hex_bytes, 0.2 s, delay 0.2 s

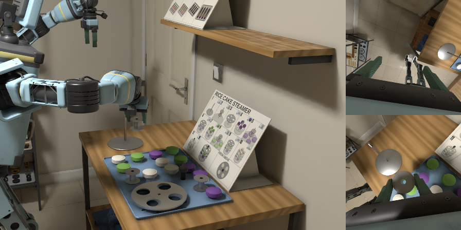R -135 551 1583, 7 84 53, 99 0 -14, 55. L -409 322 2088, 0 100 0, 48 0 -88, 110. Base. Camera 725, 1 32 95, 100 -2 0

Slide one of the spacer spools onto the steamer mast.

9E46F78488008008008BA800800800800800800000800800800
